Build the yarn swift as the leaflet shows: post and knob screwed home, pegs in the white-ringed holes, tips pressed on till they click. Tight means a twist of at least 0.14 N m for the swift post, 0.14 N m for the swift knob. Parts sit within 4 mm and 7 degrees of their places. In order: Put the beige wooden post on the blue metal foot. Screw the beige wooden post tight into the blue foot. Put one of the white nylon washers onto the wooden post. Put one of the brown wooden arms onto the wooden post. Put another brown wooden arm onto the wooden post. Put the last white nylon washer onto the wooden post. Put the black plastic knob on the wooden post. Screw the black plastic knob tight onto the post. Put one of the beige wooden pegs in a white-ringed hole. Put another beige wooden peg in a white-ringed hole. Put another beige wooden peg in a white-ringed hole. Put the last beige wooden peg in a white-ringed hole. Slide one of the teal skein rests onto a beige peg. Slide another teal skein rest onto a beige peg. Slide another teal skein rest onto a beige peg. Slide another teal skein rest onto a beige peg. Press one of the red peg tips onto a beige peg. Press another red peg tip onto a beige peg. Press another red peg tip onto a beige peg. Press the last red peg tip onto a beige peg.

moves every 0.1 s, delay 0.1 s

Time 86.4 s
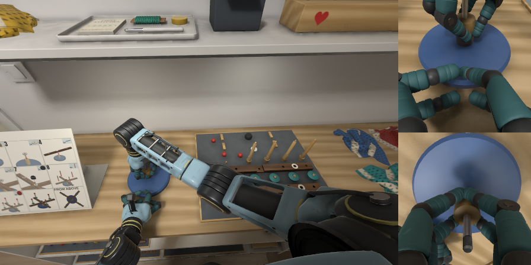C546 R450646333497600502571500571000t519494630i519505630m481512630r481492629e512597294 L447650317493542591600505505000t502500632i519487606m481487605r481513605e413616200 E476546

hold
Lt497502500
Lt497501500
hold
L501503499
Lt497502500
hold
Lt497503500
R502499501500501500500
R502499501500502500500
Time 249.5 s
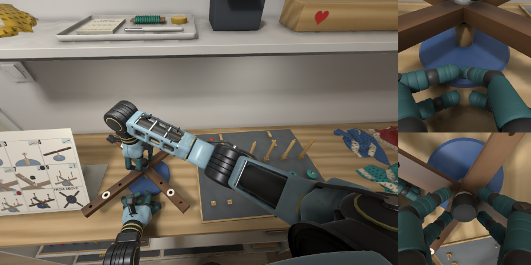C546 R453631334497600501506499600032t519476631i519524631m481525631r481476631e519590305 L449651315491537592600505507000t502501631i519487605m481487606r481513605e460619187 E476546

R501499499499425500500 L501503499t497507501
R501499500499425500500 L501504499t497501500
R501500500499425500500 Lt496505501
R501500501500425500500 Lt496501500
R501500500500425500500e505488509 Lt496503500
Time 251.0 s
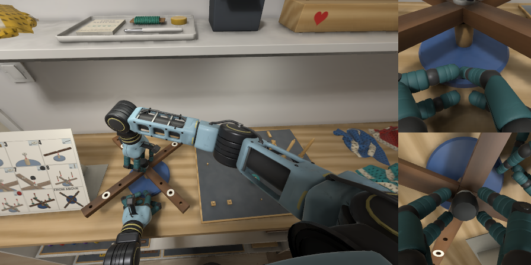C546 R447631333503600499481499402032t519476631i519524631m481524631r481476631e523579313 L449651315491537593600505507000t501500632i519487605m481487606r481513605e460619187 E476546

R501499500500425500500
R501500500500428500500e502490505 Lt496501500
R501500499500447500500 Lt496501500
R501500499500469500500 Lt497501499
R500500500
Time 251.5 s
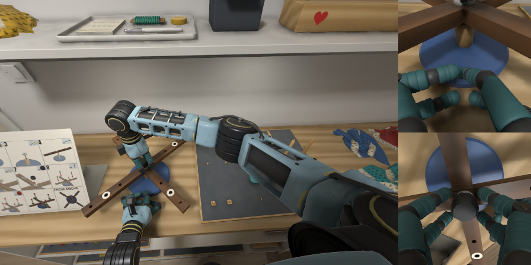C546 R446630332503600502567499426032t519476631i519524631m481524631r481476631e521575315 L446649316493537593600505506000t500499633i519487605m481487606r481513605e455618188 E476546

hold
Lt497503499
L500503499t497502499
Rt500505500i500496500m500495500r500504500
hold
R499500499r500504500
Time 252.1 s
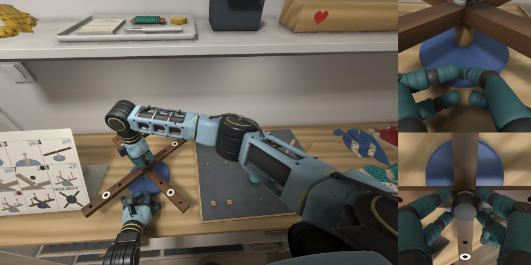C546 R447630332503600502575499434030t519477631i519523631m481524631r481476631e521574315 L447649316493537593600505506000t501500632i519487605m481487606r481513605e455618188 E476546

Rt500505500i500496500m500496500r500504500
Rt500505500i500496500m500496500r500504500
Rm500496500r500504500
R500499500500503500500t500505500i500501500m500496500r500504500 L501504499t497501499
R500500500500522500500t500499500m500496500r500504500
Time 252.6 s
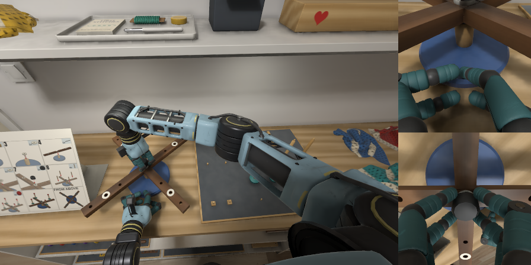C546 R449631330503600502576499435018t519484631i519519631m481517631r481482631e524575315 L449651315491537593600505507000t501500632i519487605m481487606r481513605e460619186 E476546

R500501500500543500500t500499500m500501500r500504500
R500502499500561500500r500504500
R501502499500570500500r500504500
R501502499500574500500t500504499i500497499m500495499r500502499
R501502499500575500500t500508497i500490497m500488496r500508497
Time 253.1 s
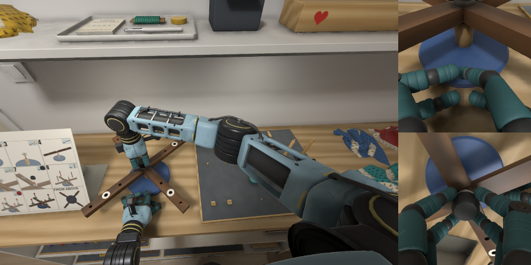C546 R445630333504600501541499409021t519483631i519520631m481518631r481487631e521576314 L447649316493537593600505506000t501499632i519487605m481487606r481513605e455618188 E476546

R501502499500575500500t500513495i500483494m500482493r500514493
R501501499500575500500i500483494m500483493r500515493 L500503499
R500501499500575500500t500512495
R500501498500575500500
R500501498500576500500
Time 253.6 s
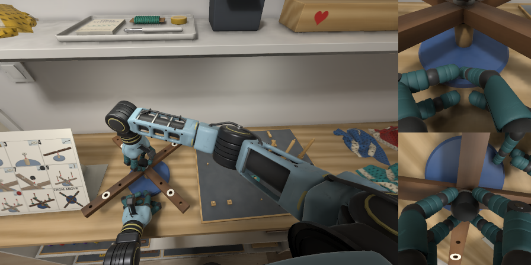C546 R447632334502600498439499421016t519485630i519517630m481511630r481490630e523581312 L449651315491537593600505507000t501499632i519487605m481487606r481513605e460619186 E476546

R500501498500576500500
R500501498500575500500 Lt497502500
R499501498500575500500
R499501498500575500500
R499501499500575500500
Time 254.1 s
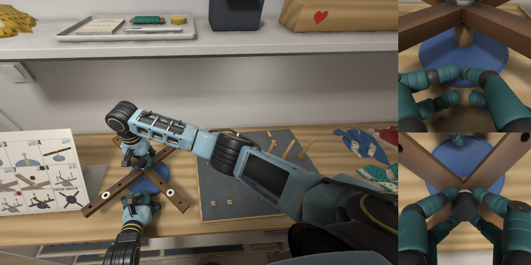C546 R449632336499600497400500509015t519485630i519517630m481511630r481490629e521585309 L449651315491537593600505507000t501499632i519487605m481487606r481513605e460619186 E476546

R498501499500575500500
R498501499500575500500 Lt497503500
R498501499501576500500 Lt497503500
R499501500501576500500 Lt498502499
R499501500501575500500 Lt498504499
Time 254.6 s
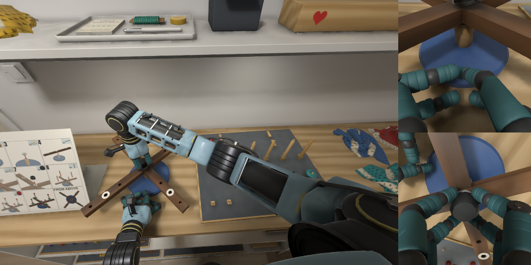C546 R450631337497600498455500589015t519485630i519516630m481510629r481490630e516588306 L446649316493537593600505506000t500498633i519487605m481487606r481513605e455618188 E476546

R499501500501575500500 Lt498505499
R498501501501575500500 Lt498503499
R499501501501576500500 Lt498504499
R499501501501576500500 L501504499t498503499
R500501501501576500500 Lt498502499
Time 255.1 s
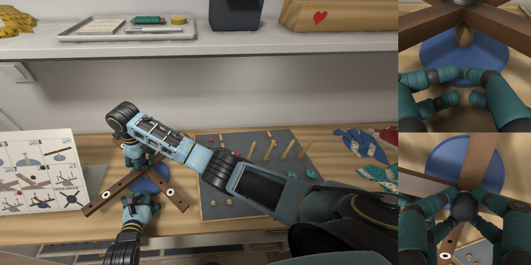C546 R451631334497600501541500591015t519485630i519516630m481510629r481490630e514592301 L446649316493537593600505506000t501500632i519487605m481487606r481513605e455618188 E476546

R500501501501575500500 L501504500
R500502501500571500500
R501501501500553500500 L501504500
R501501502500532500500 Lt497501500
hold
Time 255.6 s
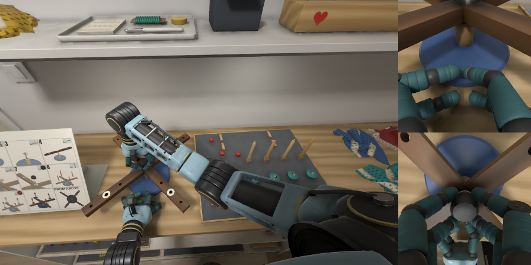C546 R449631332500600503599500516015t519485630i519516630m481510629r481490629e510594296 L447650316493537593600505506000t502501632i519487605m481487606r481513605e455618189 E476546

hold
L500505500t497501500
Lt497500499
R501500501t499509497i500489496m500491496r500510496 L500504500
Rt500503499i500496499m500497499r500503499 Lt497500499
Rt500499500i500501500m500501500r500499500
Rt500497500i500503500m500503500r500497500 Lt496499499
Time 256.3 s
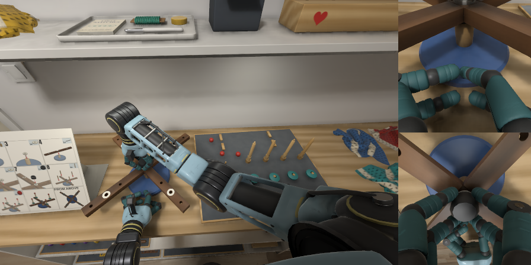C546 R449631332500600503600500497016t519484630i519516630m481511629r481490630e510595295 L447650316493537593600505506000t502500632i519487605m481487606r481513605e455618188 E476546

Rt500495500i500505500m500505500r500495500 Lt496500499
Rt499492500i500509501m500512501r500488501 L500504500t497500499
Rt499492500i500509501m500515501r500486501
Rt499495500i500503500m500510501r500485501 L500504500t498502499
Rt500500501m500504500r500493500 L500503500t498500498
